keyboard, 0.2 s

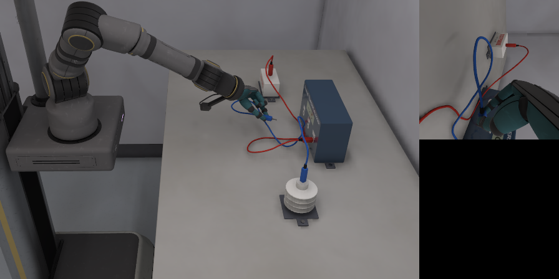R 159 716 1085, 63 71 -31, 44 0 90, 1, tips 13 29 104, 13 49 105, 6 37 53. Base. Camera 791, 1 59 80, 100 -1 0

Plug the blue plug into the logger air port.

> d20 f8 s2 q11 x1
